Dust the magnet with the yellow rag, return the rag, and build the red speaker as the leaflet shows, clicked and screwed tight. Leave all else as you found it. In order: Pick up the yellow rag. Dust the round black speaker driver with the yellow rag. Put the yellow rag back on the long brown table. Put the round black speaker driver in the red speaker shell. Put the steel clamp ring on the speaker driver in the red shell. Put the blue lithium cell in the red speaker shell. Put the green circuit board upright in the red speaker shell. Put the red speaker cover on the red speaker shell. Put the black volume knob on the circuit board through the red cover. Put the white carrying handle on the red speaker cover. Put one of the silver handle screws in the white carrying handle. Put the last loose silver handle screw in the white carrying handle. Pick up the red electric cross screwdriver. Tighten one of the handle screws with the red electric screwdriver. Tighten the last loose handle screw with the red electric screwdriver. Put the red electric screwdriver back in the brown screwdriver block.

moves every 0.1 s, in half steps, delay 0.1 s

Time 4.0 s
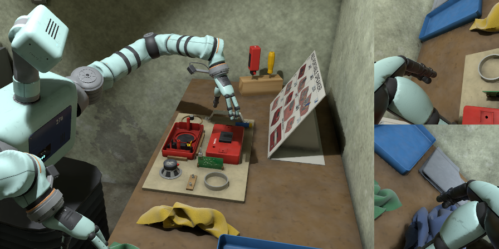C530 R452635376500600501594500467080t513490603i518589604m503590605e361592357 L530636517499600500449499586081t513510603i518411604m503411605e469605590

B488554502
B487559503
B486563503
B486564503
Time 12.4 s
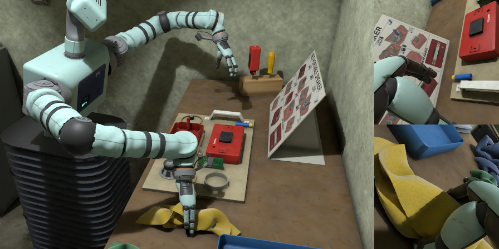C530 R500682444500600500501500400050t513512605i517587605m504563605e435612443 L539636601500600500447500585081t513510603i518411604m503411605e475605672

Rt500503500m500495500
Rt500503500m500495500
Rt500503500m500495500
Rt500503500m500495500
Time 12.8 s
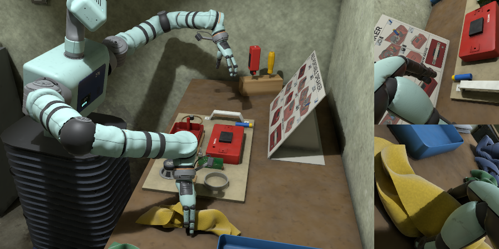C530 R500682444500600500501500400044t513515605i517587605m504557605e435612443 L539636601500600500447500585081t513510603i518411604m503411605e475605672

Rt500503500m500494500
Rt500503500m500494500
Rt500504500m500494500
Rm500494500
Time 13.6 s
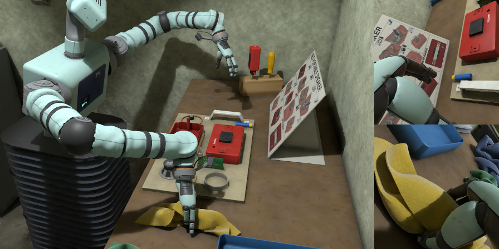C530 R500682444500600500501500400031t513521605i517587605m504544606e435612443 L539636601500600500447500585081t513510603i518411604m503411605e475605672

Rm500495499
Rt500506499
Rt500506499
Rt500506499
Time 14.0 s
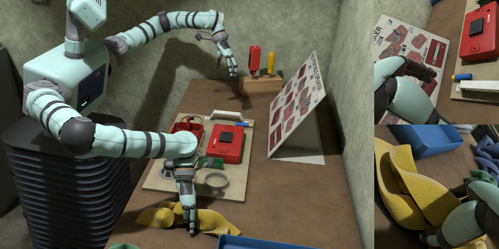C530 R500682444500600500501500400026t513525605i517587605m504540606e435612443 L539636601500600500447500585081t513510603i518411604m503411605e475605672

hold
Rt499505500
hold
Rt500502499m500498499
Rt501513495i500491502m501493497
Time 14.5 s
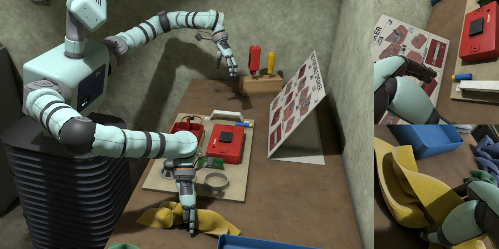C530 R500682444500600500501500400024t513527606i517587605m503541606e435612443 L539636601500600500447500585081t513510603i518411604m503411605e475605672

Rt502523490i500484503m501490494
Rt503529487i500480503m501487493
Ri500486501
R498478500t499519489
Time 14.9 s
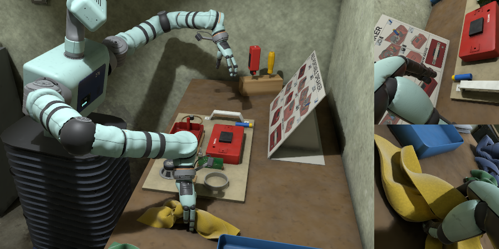C530 R500683444500600500501500400004t518539602i517571608m503541607e435612443 L539636601500600500447500585081t513510603i518411604m503411605e475605672

R496450499t498515491
R496424499
R497406497t496512493
R496398499i500495500
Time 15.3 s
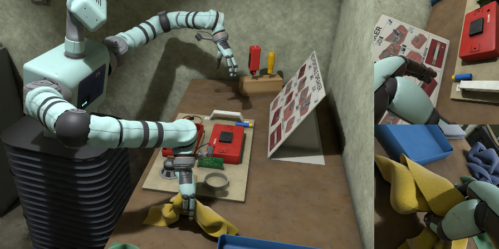C530 R500670444500600500501500400000t520544599i517569608m503538606e433606443 L539636601500600500447500585081t513510603i518411604m503411605e475605672

R496394499t496512494
R498394502i500494500
R499396504
R493408525
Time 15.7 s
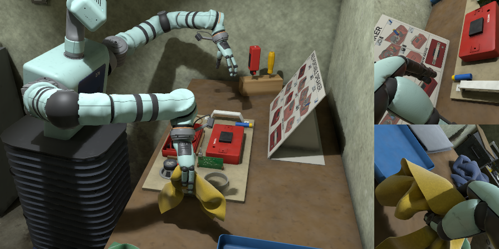C530 R500647444500600500501500400000t521544599i516569608m503538606e429594444 L539636601500600500447500585081t513510603i518411604m503411605e475605672

R485424552
R480450575m501491494
R474476593t496511493
R473492598
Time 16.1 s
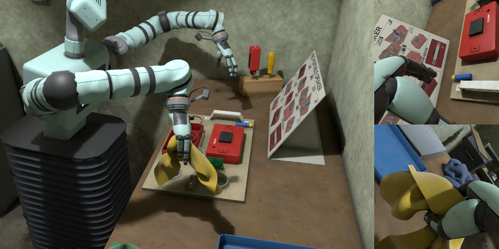C530 R497634457501600500501500400000t521545599i516569608m504537605e429584448 L539636601500600500447500585081t513510603i518411604m503411605e475605672

R472498600
R470500600
R470498602t495511494
R471502598e537482549
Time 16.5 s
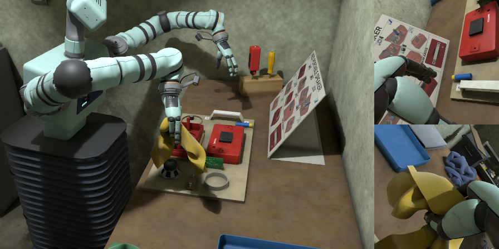C530 R491633479501600500501500400000t521545599i516569608m504537605e434580454 L539636601500600500447500585081t513510603i518411604m503411605e475605672

R472514592e537486549
R479532571
R484554544
R491570521
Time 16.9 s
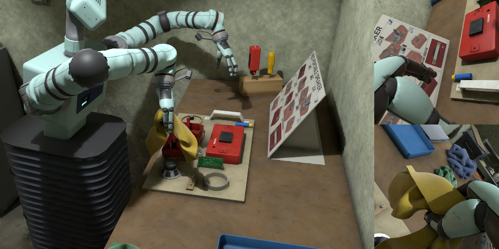C530 R486638497500600499501499400000t521545599i516569608m504537605e441577464 L539636602500600500447500585081t513510603i518411604m503411605e475604672

R497576505
R496574499
R497570497
R498560500
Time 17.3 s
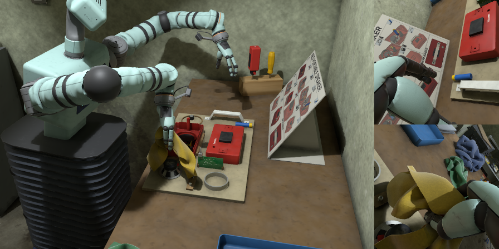C530 R486655498500600500500500400000t521545599i516569608m504537605e447587464 L539636601500600500447500585081t513510603i518411604m503411605e475604671

R498546502e515542497
R498526500
R496508499
R496500499
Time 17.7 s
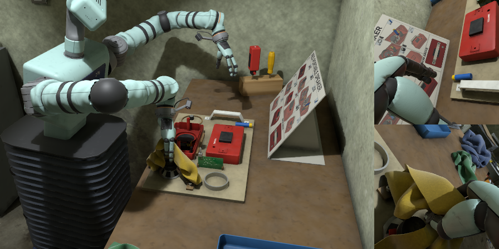C530 R486664499500600500501500400000t521545599i516569608m504537605e450595463 L539636601500600500447500585081t513510603i518411604m503411605e475604672

hold
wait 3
R498502500
R498506500
R497508497
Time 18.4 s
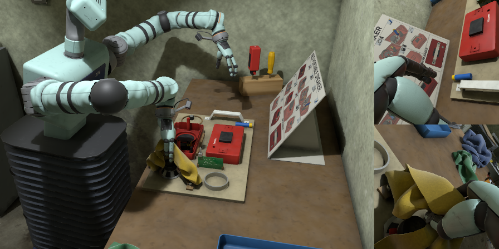C530 R486665499500600500501500400000t521545599i516569608m504537605e450596463 L539636601500600500447500585081t513510603i518411604m503411605e475604672

R497506497
R498506498
R498508500
R496508499
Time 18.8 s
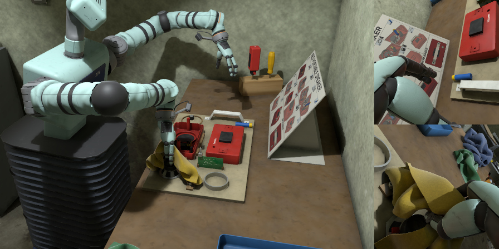C530 R486667499500600500501500400000t521545599i516569608m504537605e451597463 L539636601500600500447500585081t513510603i518411604m503411605e475604672

R497506497
R498506498
R498508498
R498508500
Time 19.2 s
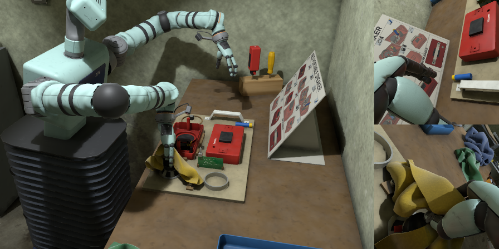C530 R486669498500600500501500400000t521545599i516569608m504537605e451599463 L539636601500600500447500585081t513510603i518411604m503411605e475604672

R498508500
R497508497
R496496499
R498492500
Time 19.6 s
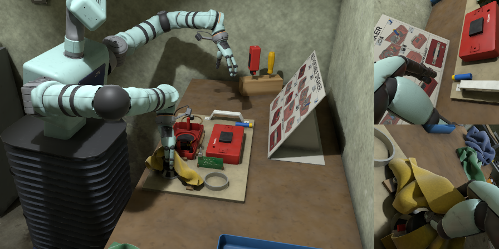C530 R486671498500600500501500400000t522546599i516570608m504535604e452600463 L539636601500600500447500585081t513510603i518411604m503411605e475604672

hold
hold
hold
hold
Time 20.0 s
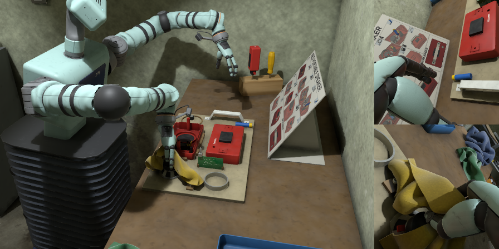C530 R486671498500600500501500400000t522546599i516570608m504535604e452600463 L539636601500600500447500585081t513510603i518411604m503411605e475604672

hold
R500498500
R505498503
R505500507
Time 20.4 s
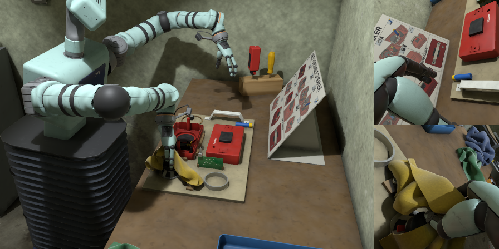C530 R486671499500600500501500400000t522546599i516570608m504535604e452600463 L539636601500600500447500585081t513510603i518411604m503411605e475604672

R500500510
R492500510
R485500505
R482498498t494505497i501497500m500495497
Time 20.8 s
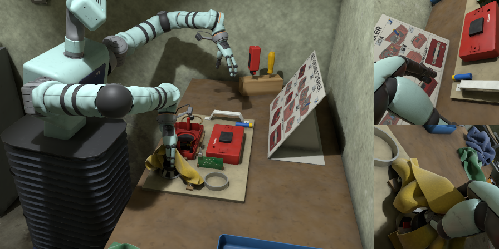C530 R486671501500600500501500400000t522546599i516571608m504535604e453600465 L539636601500600500447500585081t513510603i518411604m503411605e475604672

R481498494t493500500i501501500m500497498
R486500489t492496502i502505499m500499499
R491500484t492493503i502507499m499500500
R498498481t493495502
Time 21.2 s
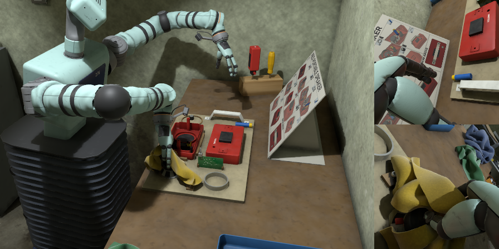C530 R483671500500600500501500400000t521545599i516573607m504535604e452600463 L539636601500600500447500585081t513510603i518411604m503411605e475604672

R502498482t494498501i501501500
R507500485t495500500m500499499
R512500490t495501500i500498501
R515498497i500497501
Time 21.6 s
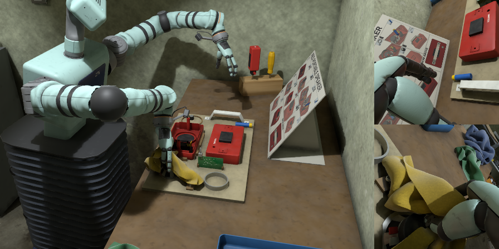C530 R484671496500600500501500400001t519542600i518577607m503534603e450600461 L539636601500600500447500585081t513510603i518411604m503411605e475604672

R516498503t496502499i500496500
R512500509i500497500
R507498514
R501498515t496504498i500497500m501498499
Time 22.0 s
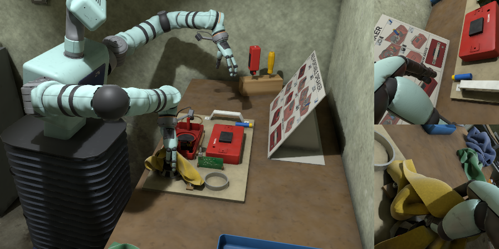C530 R488671497500600500500500400000t519543600i518575607m503535603e452600463 L539636601500600500447500585081t513510603i518411604m503411605e475604672

R495500515t496502499i500498500
R489498514t496501499i500499500
R485498511t495504498i500498500
R482500506t495507497i500496501m500495498
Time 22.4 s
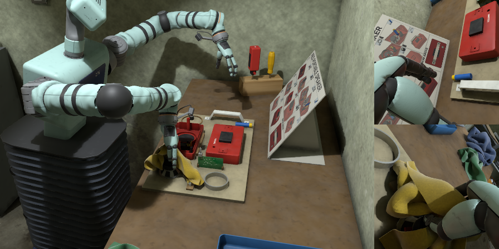C530 R487671500500600500501500400000t520543600i518574607m504536604e453600465 L539636601500600500447500585081t513510603i518411604m503411605e475604672

R480500498t495504498i500498500m500496498
R479498491t495506497i500496500m500496498
R485498486t495504498i500498500
R489500483m500497498
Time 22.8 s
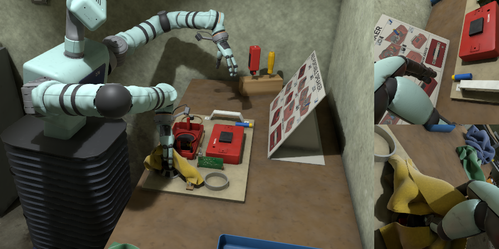C530 R484671500500600500501500400000t520543600i518572607m504535604e452600464 L539636601500600500447500585081t513510603i518411604m503411605e475604672

R496500481t495500500i500503500m500499499
R504498482t495503499i500501500m500498499
R509498486t496505498i500497500m501498499
R512500490t496503498i500498500
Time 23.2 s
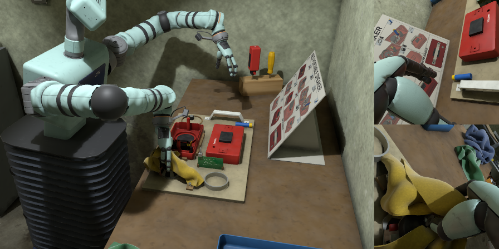C530 R484671497500600500501500400000t519543600i518574607m503534603e450599462 L539636601500600500447500585081t513510603i518411604m503411605e475604672

R515500497t495501499i500501500m500498499
R511498504t494504498i500499500
R504498511t495507497i500496500m500496498
R497498512t496504498i500497500m501498499
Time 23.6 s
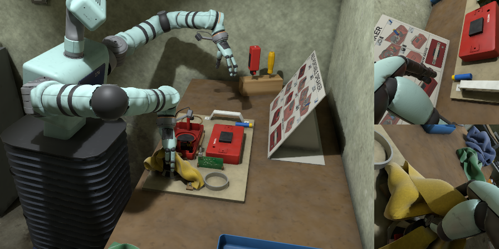C530 R487671496500600500501500400000t519543600i517574607m503534603e451599463 L539636601500600500447500585081t513510603i518411604m503411605e475604672

Rt495500500i500501500m501499500
R496500501t496503499i500500501m500497499
Rt495506497i500497500m500496497
Rt496509495i500493500m501496497
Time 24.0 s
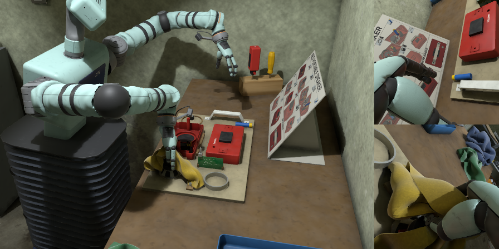C530 R487671498500600500501500400000t520543600i517574607m504535604e452599464 L539636601500600500447500585081t513510603i518411604m503411605e475604672

Rt497511494i500492500m501496498
Rt497512493i500492500m501495497
hold
hold
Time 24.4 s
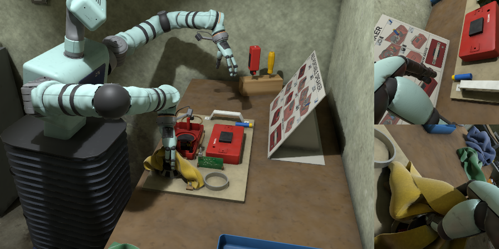C530 R487671498500600500501500400000t519545599i517571607m504534603e452599464 L539636601500600500447500585081t513510603i518411604m503411605e475604672

R498468500m501494497
R498436500
R498412500t496505497i500498500m501496498
R496398499t495498501i500504500m500499500
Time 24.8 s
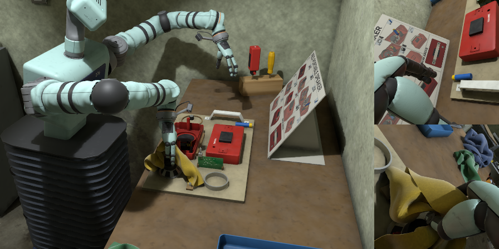C530 R487665498500600500501500400000t520545599i517570607m504534603e450594464 L539636601499600500447500585081t513510603i518411604m503411605e475604672

R497392497t495500500i500502500m501499499
R500396492t496504498i500499500m501498498
R507412467t496506497i500495500m501496498e465456492
R513434437t494504498i500497500m500496497
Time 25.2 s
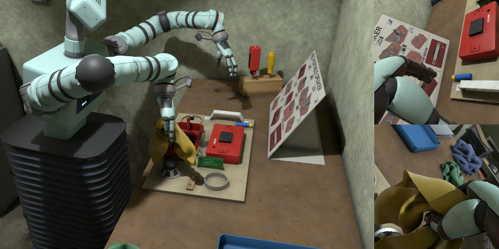C530 R487642497500600500501500400000t521545599i517573607m505535604e443579465 L539636601500600500447500585081t513510603i518411604m503411605e475604672

R519464414t494501500i500501500m500497498
R521488400t495503499i500499500m501498498
R522496396t496505497i500496500m501496498
R524496397t495508496i500494500m500494497
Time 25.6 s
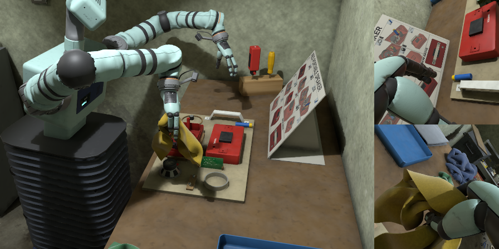C530 R491633480500600501501501400000t520545599i517572607m504536604e434576458 L539636601500600500447500585081t513510603i518411604m503411605e475604672

R524498397t495510494i500492500m500493496
R522502398t496511494i500492500
R520514406
R517528420
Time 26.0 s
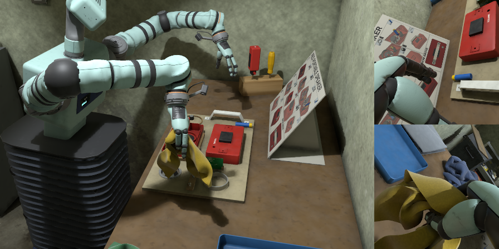C530 R497633458499600501501501400000t520546599i517569607m504535604e429579451 L539636601500600500447500585081t513510603i518411604m503411605e475604672

R512544445t496511493
R506558471
R503566488
R501566496t496508495i500496500m500495496
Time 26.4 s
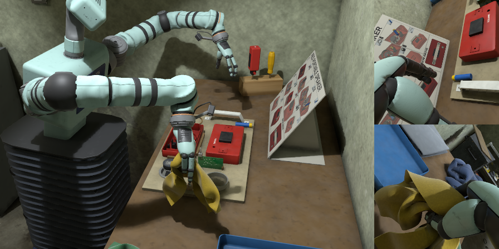C530 R500643445499600500500500400000t520546599i517569607m504535604e429585447 L539636601500600500447500585081t513510603i518411604m503411605e475604672

R498566498t495502499i500502500m500497498
R498568500t494499501i501504500m500498499e516544493 Le505504497
R498568502t494498501e517544496
R498566502i501502500e517542498
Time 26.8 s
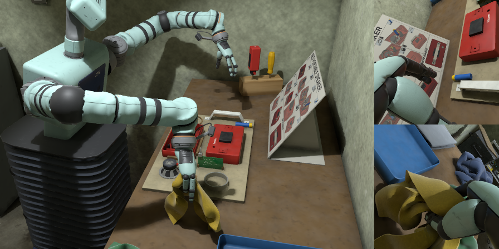C530 R501659444500600500501500400000t520545599i517572607m504535603e432594446 L539636601500600500447500585081t513510603i518411604m503411605e475604672

R496564499i500501500
R496562499
R498552500
R498540500
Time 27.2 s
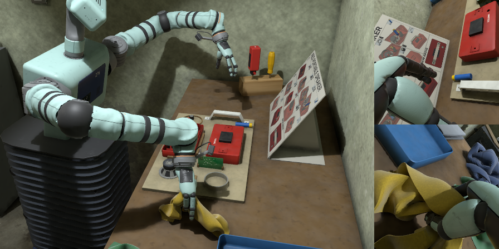C530 R501674444500600500501500400000t520545599i517574607m504535604e435602445 L539636601500600500447500585081t513510603i518411604m503411605e475604672

R496520499
hold
hold
hold
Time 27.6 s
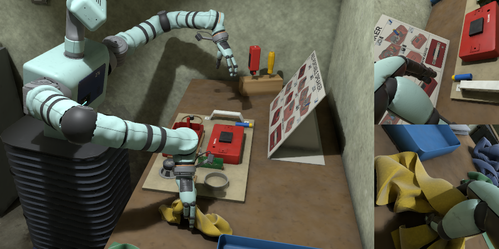C530 R501680444500600500501500400000t520545599i517574607m504535604e436605445 L539636601500600500447500585081t513510603i518411604m503411605e475604672

R498468500500494500500
R498436500500488500500
R495412503500482500500
R492404507500476500500
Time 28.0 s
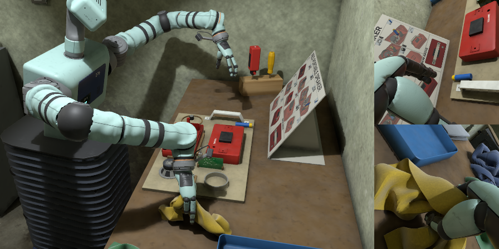C530 R501673444500600500505500400000t520545599i517574607m504535604e433601444 L539636601500600500447500585081t513510603i518411604m503411605e475604672

R485424511500470500500t495501500i500498500
R479450514500466500500t495504498i500496500m500497498
R476470517500464500500t495506497i500494500m500496497
R473480519500464502500t496508496i500493500m501495497
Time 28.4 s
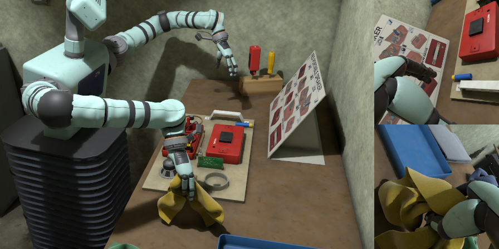C530 R498657446501600500527499404000t520546599i517573607m504535604e424592441 L539636601500600500447500585081t513510603i518411604m503411605e475604672

R473482521500466502500t496510494i500491500m501495497
R473482523502466500500t496511493i500491500m501494496
R473482523502464500500
R471482520500464500500m501495497
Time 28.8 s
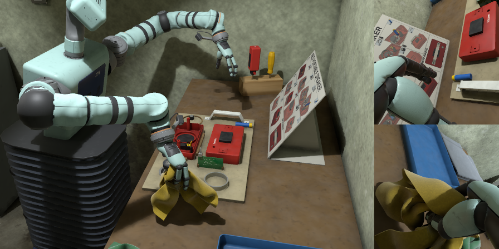C530 R493653451500600500552499415000t520547599i517570607m504534603e415591438 L539636601500600500447500585081t513510603i518411604m503411605e475604672

R471484520500464500500t496510494
R473484521502464500500t496507496i500495500m501496498
R473482521502464500500t496509495i500493500m501496497
R473484521500464500500t496510494i500492500m501495497
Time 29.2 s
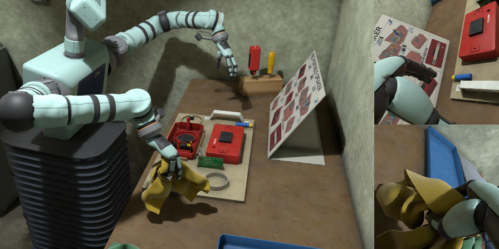C530 R487650456501600499574499433000t520547599i517570607m504533603e405591435 L539636601500600500447500585081t513510603i518411604m503411605e475604672

R476490527500466500500t496508496i501494500m501496498
R478498536502470500500t495505497i501496500m501497498
R484512546502476502500t495503499i501499500m500498499
R492524556500484502500t495501500i500501500m500499499
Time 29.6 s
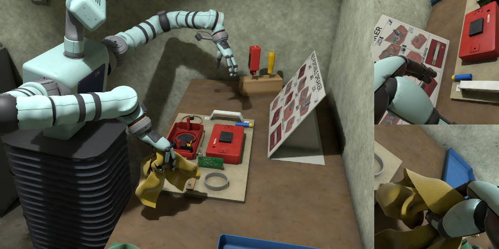C530 R482648462501600500589499455000t520547599i517570607m504533603e398591434 L539636601500600500447500585081t513510603i518411604m503411605e475604671

R498532559500490500500t494497502i500503500m500500499
R500534559502494500500t493499501i500501500m500499499
R500534559502494500500t495501499i501498500m501498499
R500532557500494498500t495504497i500495500
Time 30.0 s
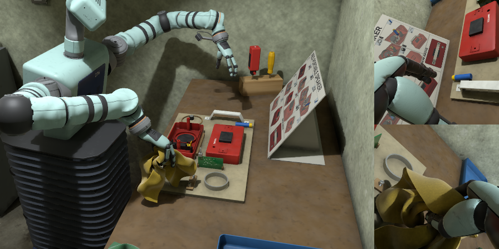C530 R481656475500600499593500463000t520547599i517573607m504534603e406592435 L539636601500600500447500585081t513510603i518411604m503411605e475604671

R503526554t495506496i500493500m500495497
R506518548502498500500t494509495i500492500
R508514547t494511494i500492500m500494496
R511510543e554502526
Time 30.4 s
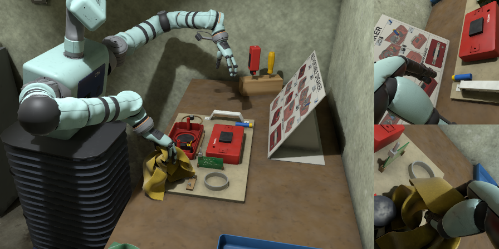C530 R482662487500600500594500466000t521547599i517569607m504534603e418594438 L539636601500600500447500585081t513510603i518411604m503411605e475604671

R514508542t495508496i500496500e551498527
R514508542t495505497i501498500m501497498
R510508539t494498501i501504500m500499500
R508506530t494497502i501504500m501500500
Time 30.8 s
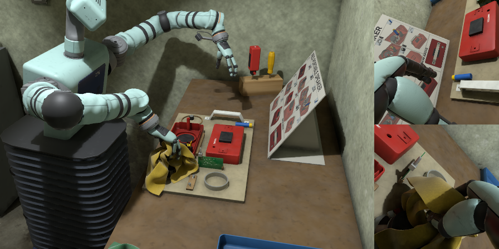C530 R485665496500600500594500466000t521548599i516569607m504534603e429594443 L539636601500600500447500585081t513510603i518411604m503411605e475604671

R504502517
hold
Rm500499499
hold
